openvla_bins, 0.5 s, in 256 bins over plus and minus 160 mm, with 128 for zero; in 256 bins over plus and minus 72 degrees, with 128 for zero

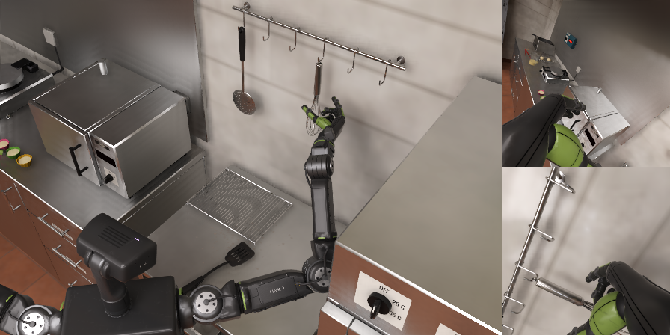R 206 -185 1581, -41 -75 52, 91 -27 33, 59, tips 15 -3 125, 19 97 126, 5 45 93, -10 40 66, -22 39 59. L -702 -73 1455, 74 -8 67, 59 54 -59, 96, tips 15 12 123, 21 -106 124, 4 -106 125, -13 -107 122, -28 -104 102. Camera 1561, -2 -72 -69

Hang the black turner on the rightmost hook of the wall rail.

128 128 128 128 128 128 190 128 127 128 126 128 127 128 128 123 128 128 128 128 128 128 128 128 128 128 128 128 255 128 128 128 128 128 128 128 128 128 128 128 128 128 128 128
